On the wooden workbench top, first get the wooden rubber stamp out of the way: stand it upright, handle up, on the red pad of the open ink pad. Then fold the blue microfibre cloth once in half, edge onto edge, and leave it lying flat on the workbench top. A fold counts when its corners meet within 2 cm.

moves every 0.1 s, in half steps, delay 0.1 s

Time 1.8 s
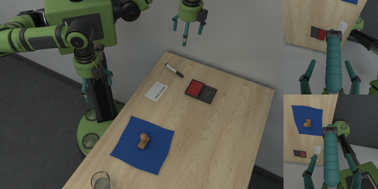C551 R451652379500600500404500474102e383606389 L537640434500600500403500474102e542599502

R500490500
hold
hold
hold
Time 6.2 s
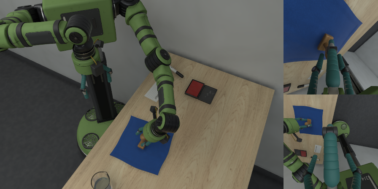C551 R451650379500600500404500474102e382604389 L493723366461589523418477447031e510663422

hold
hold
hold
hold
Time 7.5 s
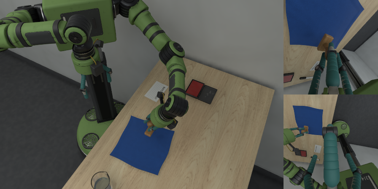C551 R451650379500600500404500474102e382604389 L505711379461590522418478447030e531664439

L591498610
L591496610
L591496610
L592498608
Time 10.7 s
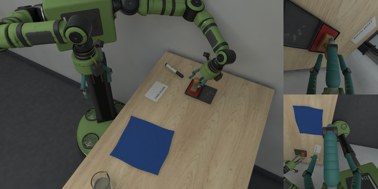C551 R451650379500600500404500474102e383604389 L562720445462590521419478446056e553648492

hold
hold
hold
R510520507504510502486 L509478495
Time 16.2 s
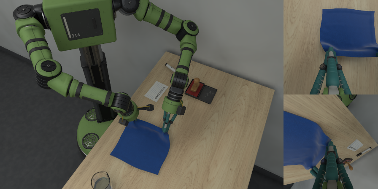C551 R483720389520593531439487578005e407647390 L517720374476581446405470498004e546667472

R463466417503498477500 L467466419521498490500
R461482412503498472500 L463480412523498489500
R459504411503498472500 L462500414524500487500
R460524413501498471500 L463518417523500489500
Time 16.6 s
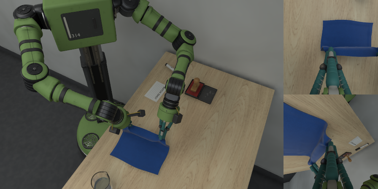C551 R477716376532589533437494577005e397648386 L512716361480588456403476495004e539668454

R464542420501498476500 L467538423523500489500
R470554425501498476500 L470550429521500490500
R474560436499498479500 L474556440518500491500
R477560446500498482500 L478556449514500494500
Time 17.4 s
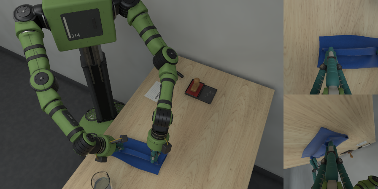C551 R469730357547581534435505576005e403661392 L504730343487595472402484492004e517668429

hold
hold
hold
hold
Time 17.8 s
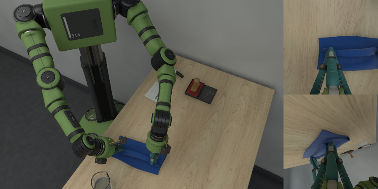C551 R468731357547581534435506576005e406661393 L503730343488595472401485492004e516668428

hold
R496498500500500500511 L504498497500500500511
R493496501498500499516 L506498496500498500516
R490494502 L510494494
R488492501 L508492493
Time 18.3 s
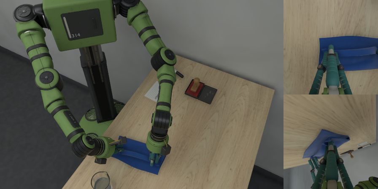C551 R468730357547581534435506576021e402661391 L504730343488595472402485491021e516668428

R487484498 L507482490500500500500
R489470495 L504468488
R487448489 L500448482
R484430483502500501520 L498430477500500500520
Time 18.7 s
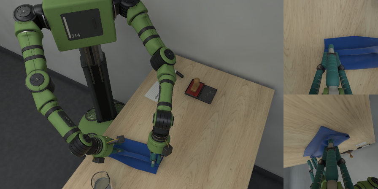C551 R466728357548581534435507576021e396659388 L505727341488595472402485491021e516665426

R478416480 L498416468
R473412478500500500525 L502412465500500500530
R471418481 L505418467
R473428487 L509430473
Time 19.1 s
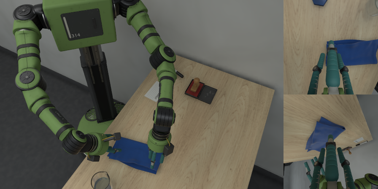C551 R463715354547581534435506576051e389652385 L505714336488595472402485491051e513658422

R483452494 L506452483
L504474491
R497490501
hold
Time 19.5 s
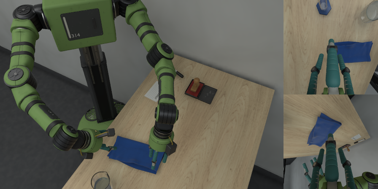C551 R460707352547581533435507576051e386649384 L506707334488595472402485491051e511654420

hold
hold
hold
hold
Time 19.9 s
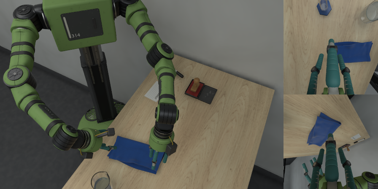C551 R460707353547581534435507576051e385649384 L506707333488595472402485491051e511654419

hold
hold
hold
hold
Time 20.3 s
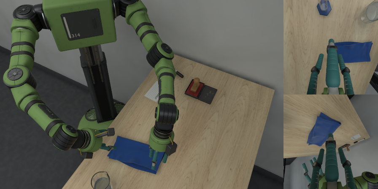C551 R460707353547581533435507576051e385649384 L506707333488595472402485491051e511654420

hold
hold
hold
hold
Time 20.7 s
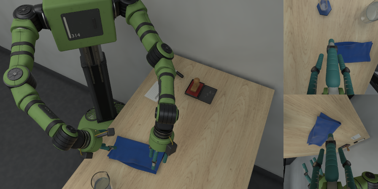C551 R460707353547581533435507576051e385649384 L506707333488595472402485491051e511654420

done
